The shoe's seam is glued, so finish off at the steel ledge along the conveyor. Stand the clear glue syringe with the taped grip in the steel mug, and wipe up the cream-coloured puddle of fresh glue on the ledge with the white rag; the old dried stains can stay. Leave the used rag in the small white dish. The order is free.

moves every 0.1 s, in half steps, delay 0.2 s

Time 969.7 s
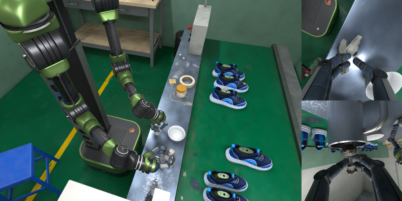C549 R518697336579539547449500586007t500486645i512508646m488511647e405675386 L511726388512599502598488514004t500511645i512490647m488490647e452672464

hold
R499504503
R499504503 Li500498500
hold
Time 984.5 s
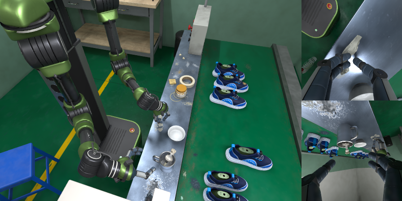C549 R491684324565557550439500579079t500451645i512548647m488548646e408675385 L515726403511599504595488530004t500511645i512490646m488491646e451673472

L493500486500480500500
L493500486500480500500
L493502486500480500500
L494502487500480500500
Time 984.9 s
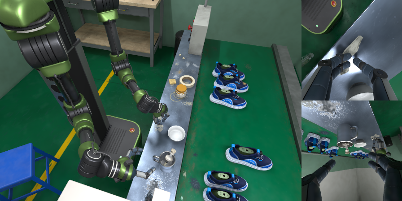C549 R491684324565557550439500579079t500451645i512548647m488548646e408675385 L514726400511599505591488540003t500511645i512491646m488491646e452673467

L493502486499478498500i500495502
L493500486500478500500
L493500486500478500500
L494500485500480500500i500494502m500499500
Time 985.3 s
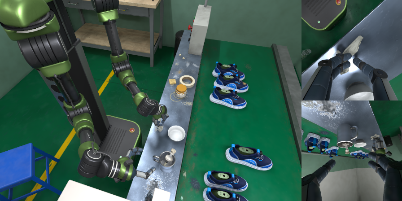C549 R491684324565557550439500579079t500451645i512548647m488548646e408675385 L513726398511599506586488549003t500511645i512491646m488491646e454671463

L494502487500480500500
L494502487498480501500
L494502487498480501500
L494500487
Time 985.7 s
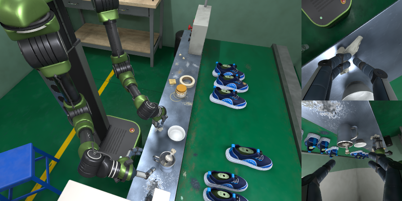C549 R491684324565557550439500579079t500451645i512548647m488548646e408675385 L512726396510599508580488558004t500511645i512490646m488490646e456670459

L493500486500492500500m500500501
Li500494502
hold
Li500494502
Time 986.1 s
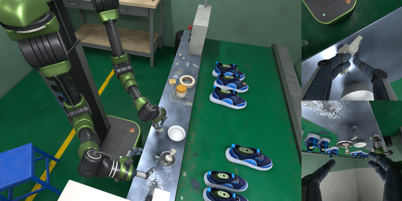C549 R491684324565557550439500579079t500451645i512548647m488548646e408675385 L511726394509599508576488564004t500511645i512490646m488490646e457669456

Lm500499500
L498502501
Li500495502
L498498501
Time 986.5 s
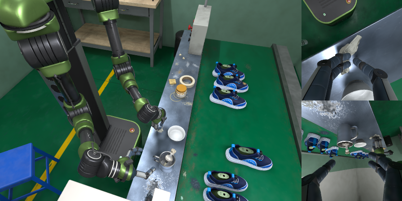C549 R491684324565557550439500579079t500451645i512548647m488548646e408675385 L511726393509599508575488565004t500511645i512489647m488491647e457669456

L498496501
L498494501i500496502
L498490501i500497502
L498488501
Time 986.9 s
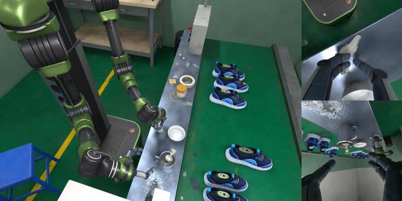C549 R491684324565557550439500579079t500451645i512548647m488548646e408675385 L511726393509599508575488564005t500511645i512488647m488490647e457669456

L498484501i500500501
L499486503i500503499
L499488503i500504498
hold
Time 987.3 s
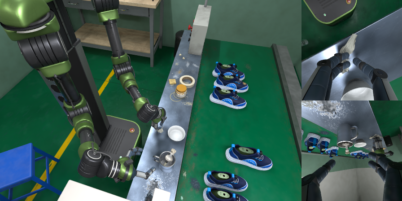C549 R491684323565557550439500579079t500451645i512548647m488548646e408675385 L511724393509599508576488564006t500511645i512486649m488490647e457669456

hold
hold
hold
hold
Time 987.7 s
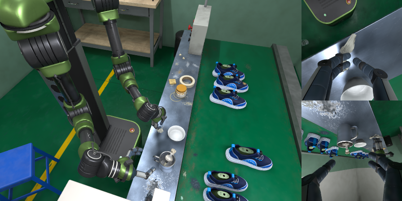C549 R491684324565557550439500579079t500451645i512548647m488548646e408675385 L511723393509599508576488564004t500511645i512489647m488490647e457669456

hold
hold
hold
hold
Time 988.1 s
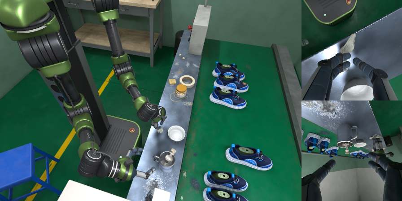C549 R491684324565557550439500579079t500451645i512548647m488548646e408675385 L511723393509599508576488564004t500511645i512489647m488490647e457669456

hold
hold
hold
hold
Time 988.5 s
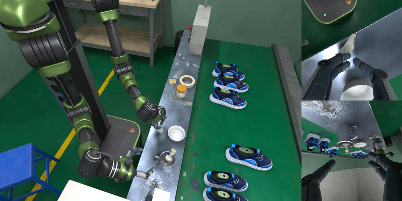C549 R491684324565557550439500579079t500451645i512548647m488548646e408675385 L511723393509599508576488564004t500511645i512489647m488490647e457669456

hold
hold
hold
hold
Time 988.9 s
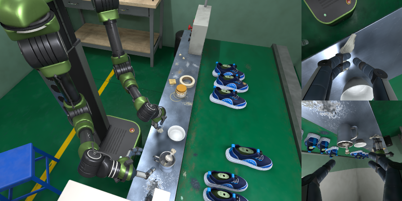C549 R491684324565557550439500579079t500451645i512548647m488548646e408675385 L511723393509599508576488564004t500511645i512489647m488490647e457669456

hold
hold
hold
hold
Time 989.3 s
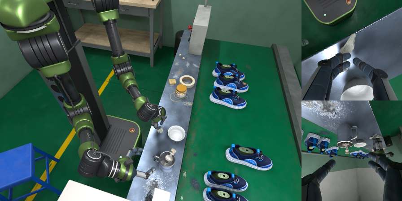C549 R491684324565557550439500579079t500451645i512548647m488548646e408675385 L511723393509599508576488564004t500511645i512489647m488490647e457669456

hold
hold
hold
hold
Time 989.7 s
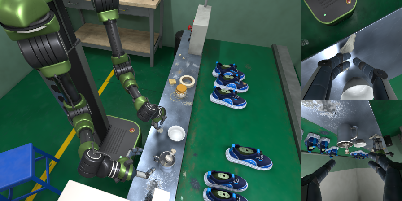C549 R491684324565557550439500579079t500451645i512548647m488548646e408675385 L511723393509599508576488564004t500511645i512489647m488490647e457669456

hold
hold
hold
hold
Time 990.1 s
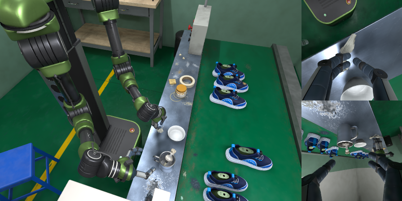C549 R491684324565557550439500579079t500451645i512548647m488548646e408675385 L511723393509599508576488564004t500511645i512489647m488490647e457669456

hold
hold
hold
hold
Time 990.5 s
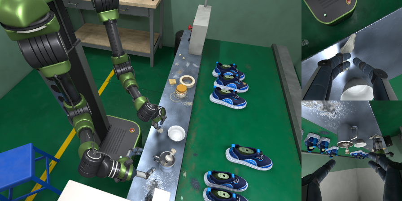C549 R491684324565557550439500579079t500451645i512548647m488548646e408675385 L511723393509599508576488564004t500511645i512489647m488490647e457669456

hold
hold
hold
hold
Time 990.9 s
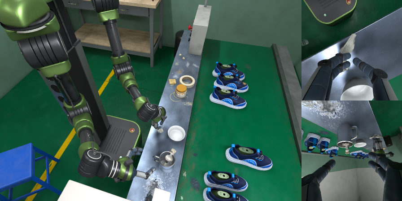C549 R491684324565557550439500579079t500451645i512548647m488548646e408675385 L511723393509599508576488564004t500511645i512489647m488490647e457669456

hold
hold
hold
hold
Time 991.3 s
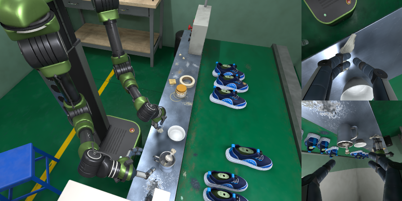C549 R491684324565557550439500579079t500451645i512548647m488548646e408675385 L511723393509599508576488564004t500511645i512489647m488490647e457669456

hold
hold
hold
hold
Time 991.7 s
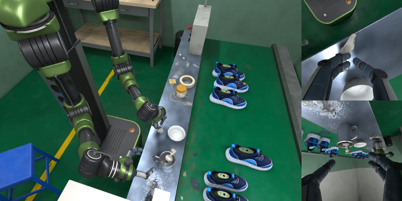C549 R491684324565557550439500579079t500451645i512548647m488548646e408675385 L511723393509599508576488564004t500511645i512489647m488490647e457669456

hold
hold
hold
hold
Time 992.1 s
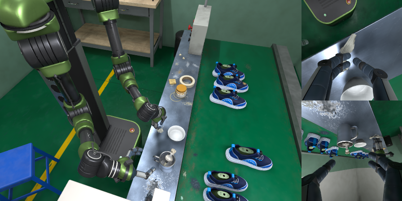C549 R491684324565557550439500579079t500451645i512548647m488548646e408675385 L511723393509599508576488564004t500511645i512489647m488490647e457669456

hold
hold
hold
hold
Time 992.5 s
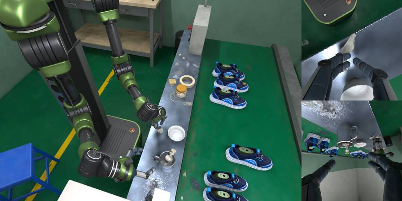C549 R491684324565557550439500579079t500451645i512548647m488548646e408675385 L511723393509599508576488564004t500511645i512489647m488490647e457669456

hold
hold
hold
hold
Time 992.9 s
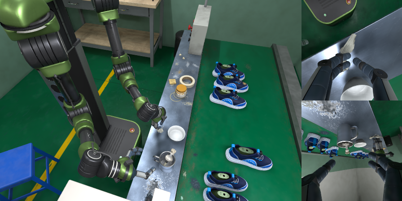C549 R491684324565557550439500579079t500451645i512548647m488548646e408675385 L511723393509599508576488564004t500511645i512489647m488490647e457669456

hold
hold
hold
hold
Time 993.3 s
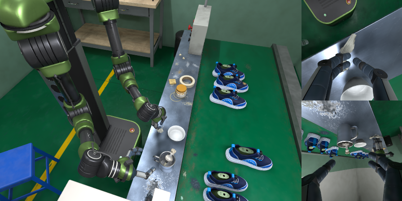C549 R491684324565557550439500579079t500451645i512548647m488548646e408675385 L511723393509599508576488564004t500511645i512489647m488490647e457669456

hold
hold
hold
hold
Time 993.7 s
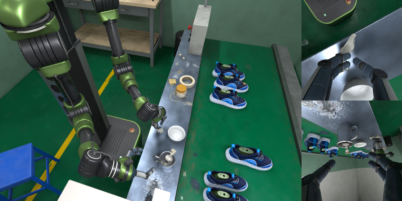C549 R491684324565557550439500579079t500451645i512548647m488548646e408675385 L511723393509599508576488564004t500511645i512489647m488490647e457669456

hold
hold
hold
hold
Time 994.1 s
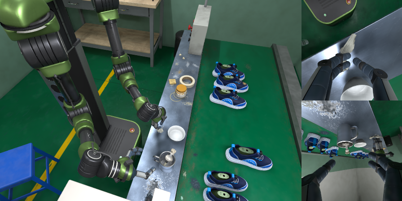C549 R491684324565557550439500579079t500451645i512548647m488548646e408675385 L511723393509599508576488564004t500511645i512489647m488490647e457669456

hold
hold
hold
hold
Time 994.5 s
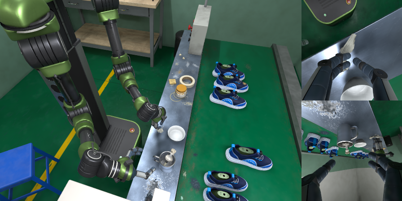C549 R491684324565557550439500579079t500451645i512548647m488548646e408675385 L511723393509599508576488564004t500511645i512489647m488490647e457669456

hold
hold
hold
hold
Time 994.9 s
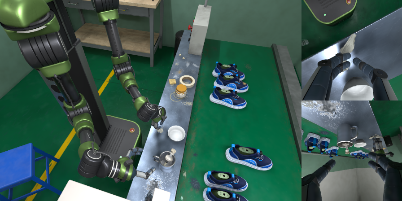C549 R491684324565557550439500579079t500451645i512548647m488548646e408675385 L511723393509599508576488564004t500511645i512489647m488490647e457669456

hold
hold
hold
hold
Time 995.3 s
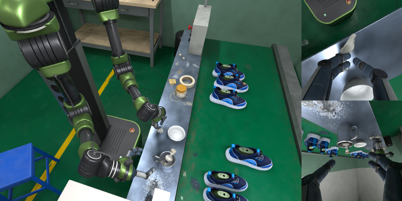C549 R491684324565557550439500579079t500451645i512548647m488548646e408675385 L511723393509599508576488564004t500511645i512489647m488490647e457669456

hold
hold
hold
hold
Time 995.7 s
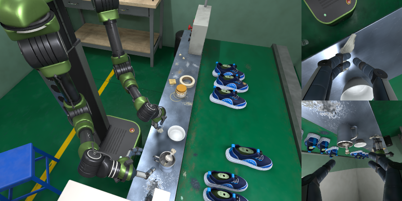C549 R491684324565557550439500579079t500451645i512548647m488548646e408675385 L511723393509599508576488564004t500511645i512489647m488490647e457669456

hold
hold
hold
hold
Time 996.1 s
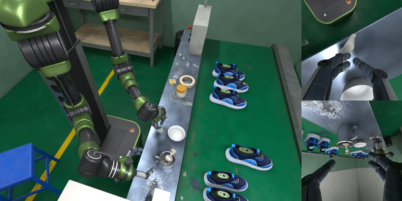C549 R491684324565557550439500579079t500451645i512548647m488548646e408675385 L511723393509599508576488564004t500511645i512489647m488490647e457669456

hold
hold
hold
hold
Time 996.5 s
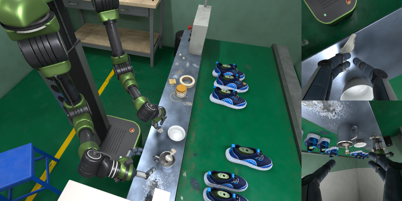C549 R491684324565557550439500579079t500451645i512548647m488548646e408675385 L511723393509599508576488564004t500511645i512489647m488490647e457669456

hold
hold
hold
hold
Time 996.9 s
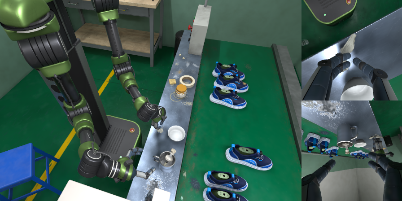C549 R491684324565557550439500579079t500451645i512548647m488548646e408675385 L511723393509599508576488564004t500511645i512489647m488490647e457669456

hold
hold
hold
hold
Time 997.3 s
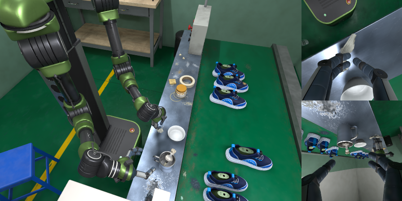C549 R491684324565557550439500579079t500451645i512548647m488548646e408675385 L511723393509599508576488564004t500511645i512489647m488490647e457669456

hold
hold
hold
hold
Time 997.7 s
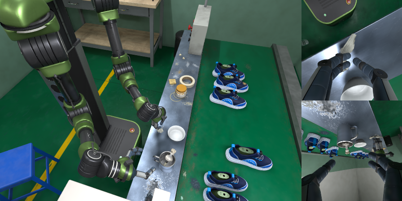C549 R491684324565557550439500579079t500451645i512548647m488548646e408675385 L511723393509599508576488564004t500511645i512489647m488490647e457669456

hold
hold
hold
hold
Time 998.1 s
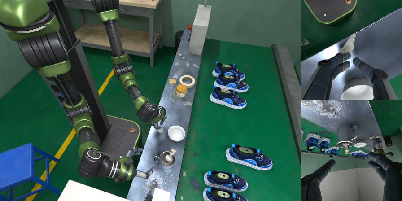C549 R491684324565557550439500579079t500451645i512548647m488548646e408675385 L511723393509599508576488564004t500511645i512489647m488490647e457669456

hold
hold
hold
hold
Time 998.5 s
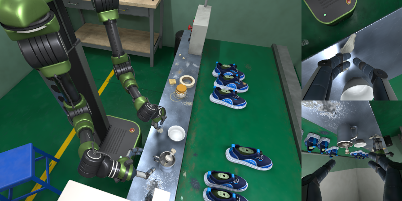C549 R491684324565557550439500579079t500451645i512548647m488548646e408675385 L511723393509599508576488564004t500511645i512489647m488490647e457669456

hold
hold
hold
hold
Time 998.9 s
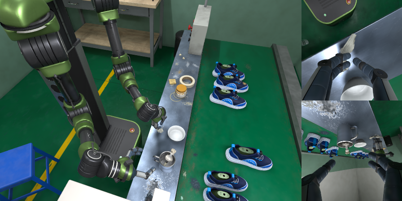C549 R491684324565557550439500579079t500451645i512548647m488548646e408675385 L511723393509599508576488564004t500511645i512489647m488490647e457669456

hold
hold
hold
hold
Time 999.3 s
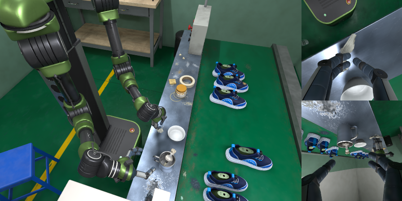C549 R491684324565557550439500579079t500451645i512548647m488548646e408675385 L511723393509599508576488564004t500511645i512489647m488490647e457669456

hold
hold
hold
hold
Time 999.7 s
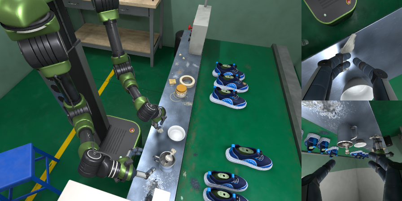C549 R491684324565557550439500579079t500451645i512548647m488548646e408675385 L511723393509599508576488564004t500511645i512489647m488490647e457669456

hold
hold
hold
hold
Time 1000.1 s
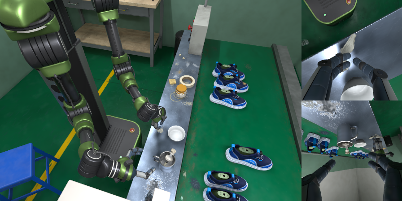C549 R491684324565557550439500579079t500451645i512548647m488548646e408675385 L511723393509599508576488564004t500511645i512489647m488490647e457669456

hold
hold
hold
hold
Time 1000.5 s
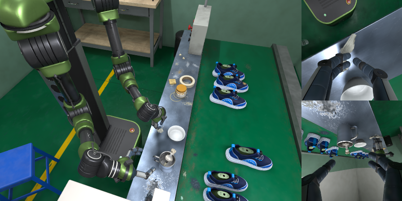C549 R491684324565557550439500579079t500451645i512548647m488548646e408675385 L511723393509599508576488564004t500511645i512489647m488490647e457669456

hold
hold
hold
hold
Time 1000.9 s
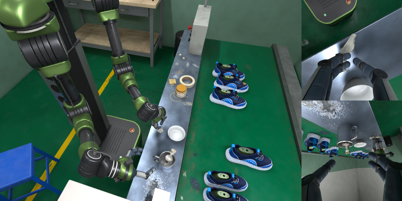C549 R491684324565557550439500579079t500451645i512548647m488548646e408675385 L511723393509599508576488564004t500511645i512489647m488490647e457669456

hold
hold
hold
hold
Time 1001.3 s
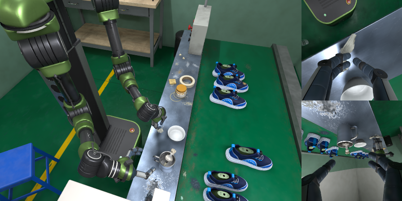C549 R491684324565557550439500579079t500451645i512548647m488548646e408675385 L511723393509599508576488564004t500511645i512489647m488490647e457669456

hold
hold
hold
hold
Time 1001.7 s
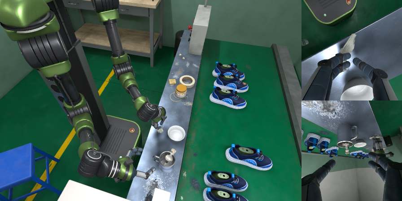C549 R491684324565557550439500579079t500451645i512548647m488548646e408675385 L511723393509599508576488564004t500511645i512489647m488490647e457669456

hold
hold
hold
hold
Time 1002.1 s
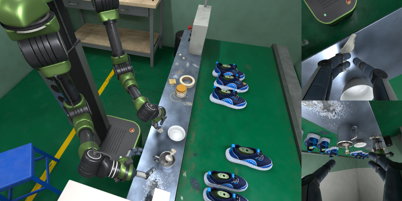C549 R491684324565557550439500579079t500451645i512548647m488548646e408675385 L511723393509599508576488564004t500511645i512489647m488490647e457669456

hold
hold
hold
hold
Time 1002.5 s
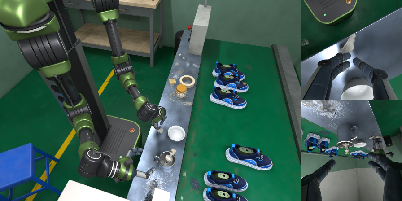C549 R491684324565557550439500579079t500451645i512548647m488548646e408675385 L511723393509599508576488564004t500511645i512489647m488490647e457669456

hold
hold
hold
hold
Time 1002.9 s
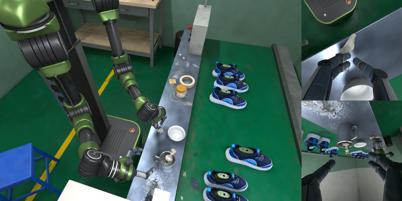C549 R491684324565557550439500579079t500451645i512548647m488548646e408675385 L511723393509599508576488564004t500511645i512489647m488490647e457669456

hold
hold
hold
hold
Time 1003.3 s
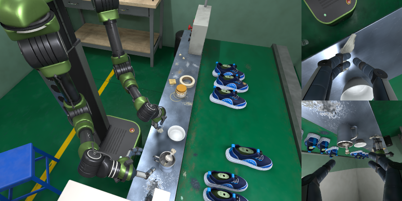C549 R491684324565557550439500579079t500451645i512548647m488548646e408675385 L511723393509599508576488564004t500511645i512489647m488490647e457669456

hold
hold
hold
hold
